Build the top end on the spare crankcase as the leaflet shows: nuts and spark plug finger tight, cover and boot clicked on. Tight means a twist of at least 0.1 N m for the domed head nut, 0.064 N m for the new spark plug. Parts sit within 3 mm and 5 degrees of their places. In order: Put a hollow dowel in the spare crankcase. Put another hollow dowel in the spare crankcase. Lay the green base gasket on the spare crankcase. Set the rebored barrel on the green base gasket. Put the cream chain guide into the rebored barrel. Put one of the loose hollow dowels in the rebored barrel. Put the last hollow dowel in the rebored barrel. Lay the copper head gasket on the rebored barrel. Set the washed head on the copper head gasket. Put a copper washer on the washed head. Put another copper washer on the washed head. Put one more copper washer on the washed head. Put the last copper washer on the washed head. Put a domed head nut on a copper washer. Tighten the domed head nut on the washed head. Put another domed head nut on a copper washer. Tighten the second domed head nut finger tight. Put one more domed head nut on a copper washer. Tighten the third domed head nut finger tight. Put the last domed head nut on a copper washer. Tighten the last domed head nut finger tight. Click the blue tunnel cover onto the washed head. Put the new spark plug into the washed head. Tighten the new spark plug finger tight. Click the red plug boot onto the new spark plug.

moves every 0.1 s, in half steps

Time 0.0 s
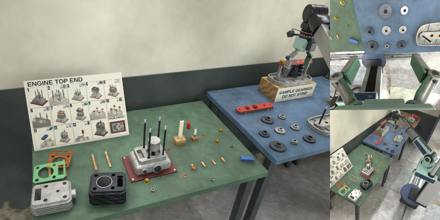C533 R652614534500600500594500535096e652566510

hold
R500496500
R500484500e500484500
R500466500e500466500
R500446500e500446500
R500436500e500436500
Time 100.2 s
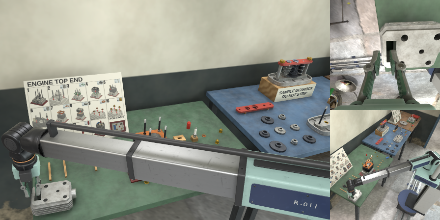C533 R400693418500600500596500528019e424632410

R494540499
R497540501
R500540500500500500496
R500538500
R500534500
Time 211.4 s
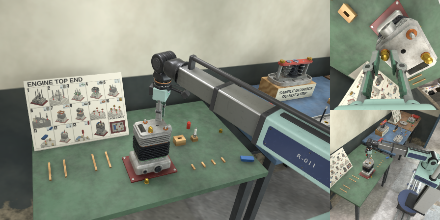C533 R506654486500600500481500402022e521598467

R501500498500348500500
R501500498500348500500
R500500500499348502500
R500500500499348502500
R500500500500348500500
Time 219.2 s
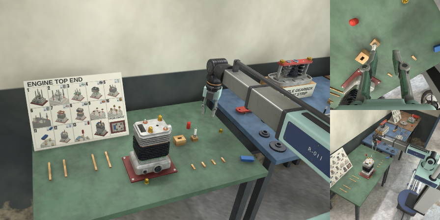C533 R563672524500600500591500459030e571614500

R620602579500440500500
R614608574500444500500
R593610562500454500500
R571604546501464498500
R543574526501476498500
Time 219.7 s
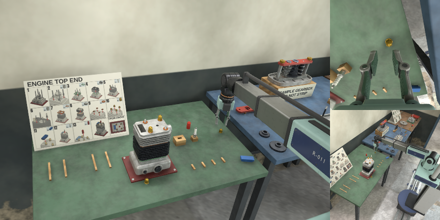C533 R586696539500600500600500497030e590633515

hold
hold
R502502501
hold
hold
R500516500500502500500
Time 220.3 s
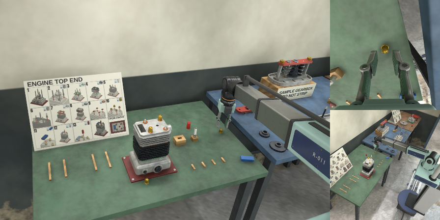C533 R587699540500600500600500501030e591638516

R500532500
R500542500
R500540500
R500526500
hold
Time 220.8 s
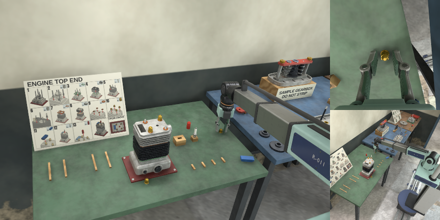C533 R587706540500600500600500500030e591644516

hold
R500500500500500500477
hold
hold
hold
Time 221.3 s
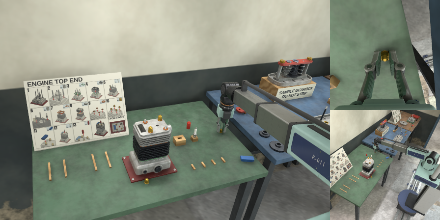C533 R587706540500600500600500500014e591644516

hold
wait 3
R494460495500480500500
R488418488500456500500
R472378474500428500500
R458364461500410500500
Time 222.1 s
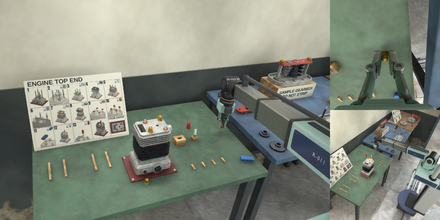C533 R586696539500600500598500520014e590635514

R441364447500394500500
R430370437500384500500
R421380429500376500500
R416390424500372500500
R413400421500368500500
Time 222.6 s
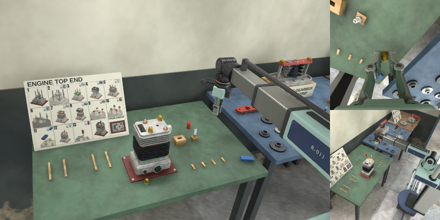C533 R571669526500600501552499585014e578611501

R409408419498368499500
R408416416498368499500
R407422416498368499500
R406428413499368502500
R402432411499368502500
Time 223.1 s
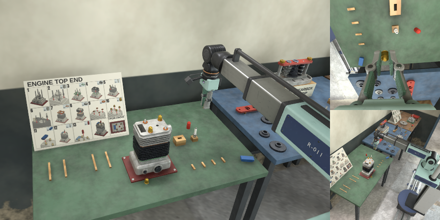C533 R552652508501600500461500592014e562596485

R397438407499368502500
R392444404500368500500
R386452398500370500500
R383462396498372499500
R382482393498380499500
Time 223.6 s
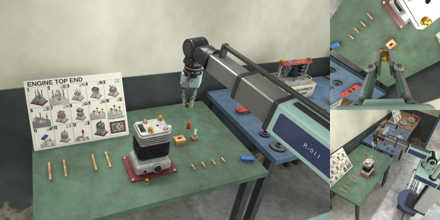C533 R530640488500600501403500523014e543586467

R385504395497390501500
R406540413499406502500
R432562438499426502500
R462558467499452502500
hold
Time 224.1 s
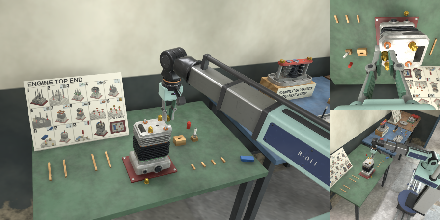C533 R513646472500600500407500462014e528592453

R495512496
hold
hold
hold
R500510500
R500520500
